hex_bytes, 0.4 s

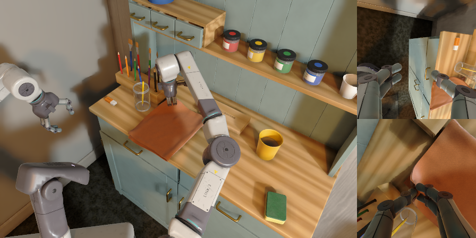R -17 829 910, 7 96 28, 15 26 -95, 0, tips 0 -8 146, 12 7 148, -12 6 147. L -418 767 728, 21 94 27, 57 -34 74, 61, tips 0 39 145, 12 -38 147, -12 -39 147. Camera 1727, 1 72 69, 100 -2 0

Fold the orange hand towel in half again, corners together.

7DE76A9847697B3813FFF8008008008008008008008008008007FF800800800800859800800800800800800800800800
